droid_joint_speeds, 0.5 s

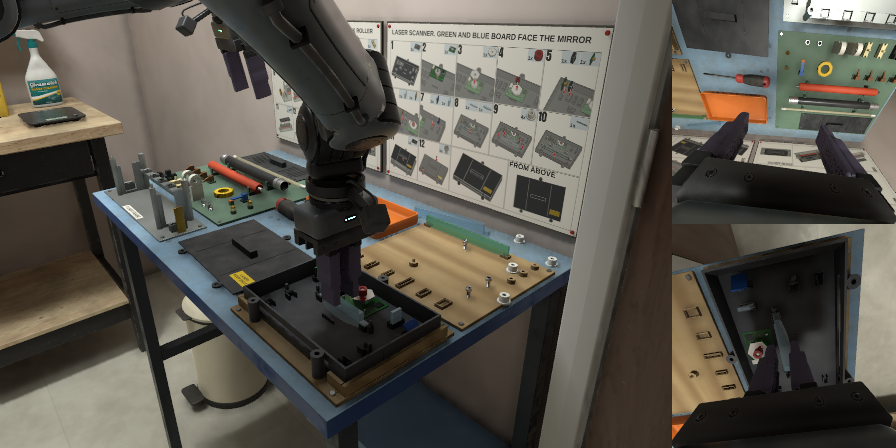R joints -21 36 -29 101 -35 -59 -17, 193 -244 42, 0 0 -100, -100 0 0, 19. L joints -22 -1 -4 125 -34 -93 31, 323 170 235, 19 -2 -98, 12 99 0, 94. Torso joints 727. Base. Camera -147 -679 385, 56 72 -41, 78 -62 -3

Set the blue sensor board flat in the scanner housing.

[0.31, 0.06, -0.36, -0.01, 0.21, -0.77, 0.07, 0.79, 0.00, 0.00, 0.00, 0.00, 0.00, 0.00, 0.00, 0.00, 0.000, 0.000, 0.000, 0.000]
